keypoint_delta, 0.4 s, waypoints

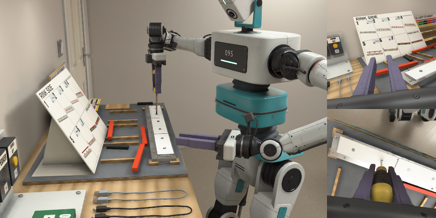R -33 380 1595, 0 100 0, 30 0 -95, 29. L 50 401 1045, -94 0 34, 34 0 94, 24. Base. Camera 531, 0 28 96, 100 1 0

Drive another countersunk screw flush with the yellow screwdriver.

R500502497536500486465500514 L500500500 B500500500
